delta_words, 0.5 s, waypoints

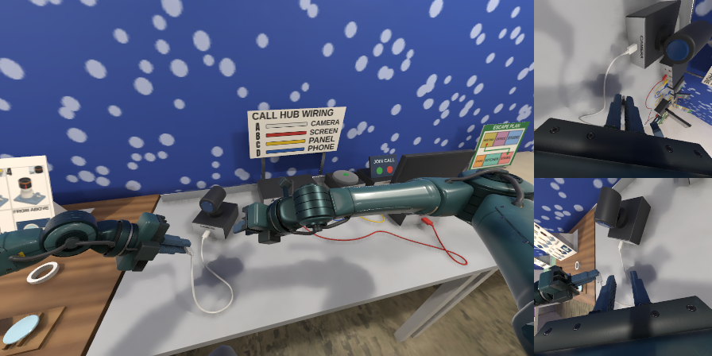R -58 343 307, -66 67 35, 75 57 32, 26. L -213 387 292, 56 72 41, 50 -69 53, 8. Base. Camera 509, 0 53 85, 100 0 0

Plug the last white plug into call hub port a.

R right 0 L right 66 up 18 away 32 tipaway 10 cw 17 tipright 6 close 8 B500500500
